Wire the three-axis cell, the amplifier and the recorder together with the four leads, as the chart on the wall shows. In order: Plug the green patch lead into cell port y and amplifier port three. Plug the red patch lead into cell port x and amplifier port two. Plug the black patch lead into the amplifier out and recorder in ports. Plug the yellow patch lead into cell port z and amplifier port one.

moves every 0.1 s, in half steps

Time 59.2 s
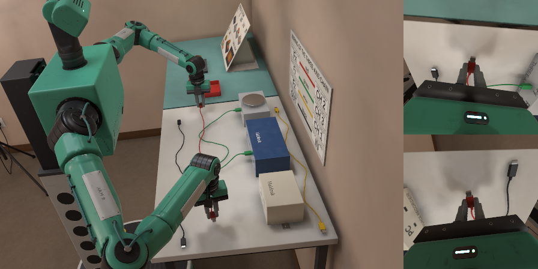C536 R484734458500600500402500478016e437676378 L473733633501600500600499491016e400652684

R512486513500490500500 L516486501
R503494505
L498496498500500500500
hold
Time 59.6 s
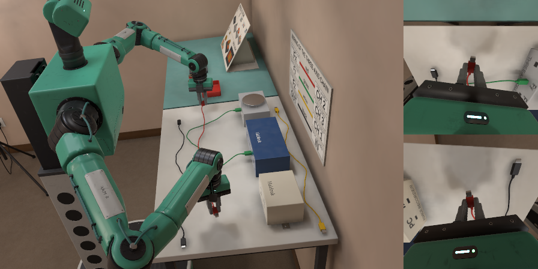C536 R486732460500600500404500474016e439676379 L476732633500600500599500487016e401652683

hold
hold
L500500500
R498500498 L500500502
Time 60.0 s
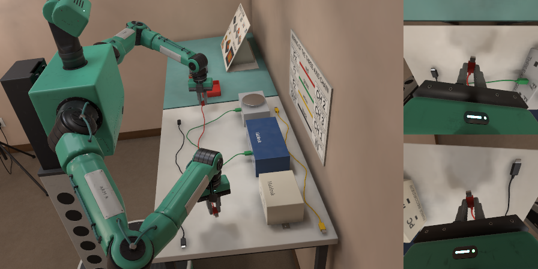C536 R486732460500600500404500474016e439676379 L476732633500600500599500487016e401652683

L498500500
R498500500
hold
hold
hold
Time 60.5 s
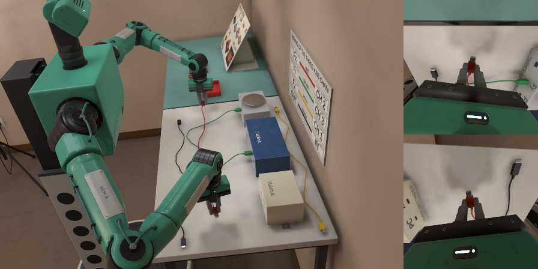C536 R486732460500600500403500474016e439676379 L476732633500600500599500487016e401652683

R502496502500498500500 L502496500500504500500
R508494512500494500500 L508494502500510500500
R524496530500486500500 L518494502500520500500
R541498549500478500500 L524494501500528500500
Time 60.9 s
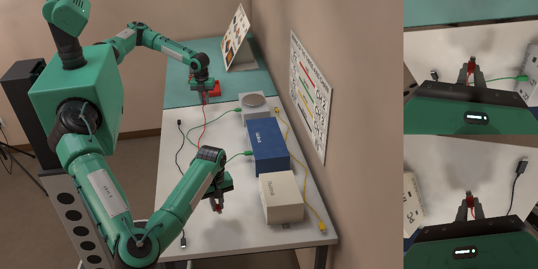C536 R489732464500600500406500467016e443677382 L479731634500600500597500476016e402653683

R550498564500470500500 L527496499500532500500
R549498571500464498500 L527498499500534500500
R542498574500464498500 L525498499500534500500
R536498575500464498500 L525496499500534498500
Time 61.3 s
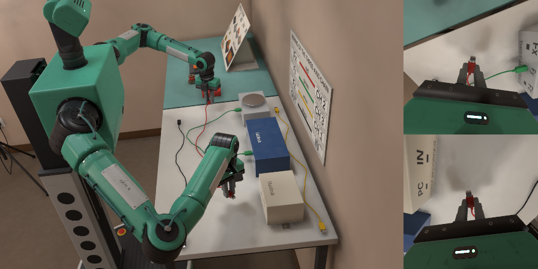C536 R500732480500600500417499444016e456682395 L485731634500600500588500453016e407655682

R527500575500462500500 L525496499500536498500
R521500574500462500500 L522498501500536500500
R518498573500462498500 L522498501500534500500e526500493
R516496573502464498500 L522498501502534500500e526502493
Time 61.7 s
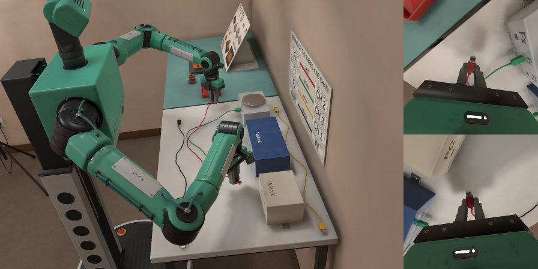C536 R505732496500600499437500423016e467683409 L490731634500600500573500431016e411656681

R513496574502464500500 L525496499502536498500
R511496574500464500500 L525498499500534498500
R510496578500462498500 L525496497500534500500
R508496577502462498500 L523498499500534500500
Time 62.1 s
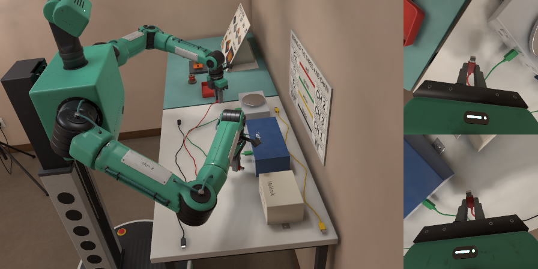C536 R508731513500600500461500408016e476683424 L496731634500600500552500415016e416657679

R506498579502462500500 L523498497500536500500
R505500583500464500500 L525498499500536500500
R505500585500464500500 L525498499500534500500
R504496589500464498500 L527500499500534498500
